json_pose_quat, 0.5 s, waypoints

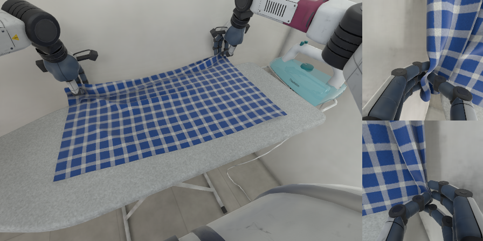R 781 -458 914, 35 0 -94, 94 0 35, 0, tips 0 6 141, 23 18 145, 0 23 147, -23 -1 143. L 772 109 915, 34 0 -94, -94 0 -34, 0, tips 0 17 142, 23 8 143, 0 0 147, -23 -6 144. Camera 216 -30 1262, 61 -26 -75, -38 -92 0
{"right": {"position": [0.781, -0.458, 0.914], "rotation": [0.123, 0.695, 0.697, 0.126], "gripper": 0.000, "thumb": [0.000, 0.006, 0.141], "index": [0.023, 0.018, 0.145], "middle": [0.000, 0.023, 0.147], "ring": [-0.023, -0.001, 0.143]}, "left": {"position": [0.772, 0.109, 0.915], "rotation": [0.124, -0.697, 0.695, -0.123], "gripper": 0.000, "thumb": [0.000, 0.017, 0.142], "index": [0.023, 0.008, 0.143], "middle": [0.000, 0.000, 0.147], "ring": [-0.023, -0.006, 0.144]}}

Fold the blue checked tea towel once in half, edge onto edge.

{"right": {"position": [0.775, -0.458, 0.933], "rotation": [0.116, 0.696, 0.698, 0.118], "thumb": [0.000, 0.013, 0.137], "index": [0.023, 0.019, 0.145], "middle": [0.000, 0.011, 0.144], "ring": [-0.023, 0.000, 0.143]}, "left": {"position": [0.769, 0.109, 0.928], "rotation": [0.122, -0.698, 0.696, -0.119], "thumb": [0.000, 0.008, 0.138], "index": [0.023, 0.010, 0.142], "middle": [0.000, 0.009, 0.141], "ring": [-0.023, -0.006, 0.143]}}
